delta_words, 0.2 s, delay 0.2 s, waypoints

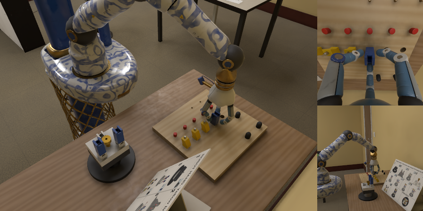R 198 643 578, -1 100 0, 98 1 21, 36, tips 0 -26 146, 23 13 147, -23 12 147. Base. Camera 704, -1 71 71, 100 2 0

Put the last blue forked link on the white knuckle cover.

R down 1 tipaway 0 close 16t500510500i491495500m510495500 B500500500
